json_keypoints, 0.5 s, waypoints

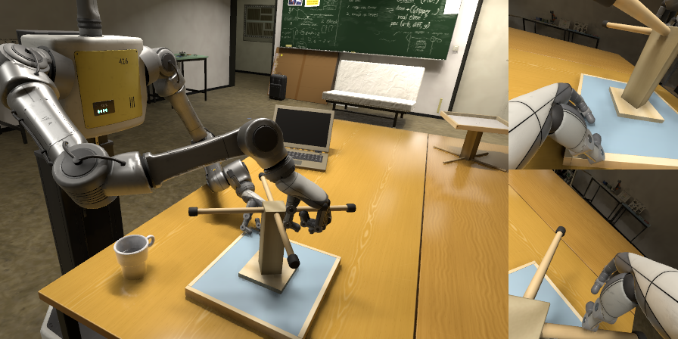R 804 -81 211, -1 1 -100, 95 31 0, 6, tips 17 34 123, 18 66 124, 6 47 80, -11 43 72. L 597 82 31, 22 -71 -67, -96 -29 -1, 10, tips 17 -32 123, 18 -69 124, 7 -47 80, -11 -44 74. Base. Camera 998 -679 612, -44 81 -39, 87 50 5
{"right": {"points": [804.4, -81.7, 330.5, 791.1, -85.1, 210.6, 816.0, -76.8, 210.5], "thumb": [16.9, 34.0, 122.9], "index": [18.4, 66.3, 124.1], "middle": [6.5, 46.8, 79.8], "ring": [-10.8, 43.3, 71.8]}, "left": {"points": [570.9, 167.7, 110.8, 583.1, 78.2, 30.5, 611.6, 86.7, 30.8], "thumb": [16.5, -31.7, 122.9], "index": [18.3, -68.6, 124.1], "middle": [7.1, -46.7, 79.8], "ring": [-11.2, -43.9, 73.7]}, "base": [0.0, 0.0, 0.000]}

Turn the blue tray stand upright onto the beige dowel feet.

{"right": {"points": [764.0, -122.4, 365.0, 737.4, -107.3, 248.3, 760.8, -98.2, 246.9], "thumb": [17.0, 34.4, 122.5], "index": [18.3, 66.2, 124.1], "middle": [6.3, 47.4, 79.8], "ring": [-10.8, 43.6, 72.1]}, "left": {"points": [621.4, 189.0, 177.8, 593.1, 103.7, 97.1, 620.8, 95.8, 100.9], "thumb": [16.4, -32.4, 122.1], "index": [18.3, -68.4, 124.1], "middle": [7.1, -46.8, 79.3], "ring": [-10.7, -43.4, 71.5]}, "base": [0.1, -0.1, 0.000]}
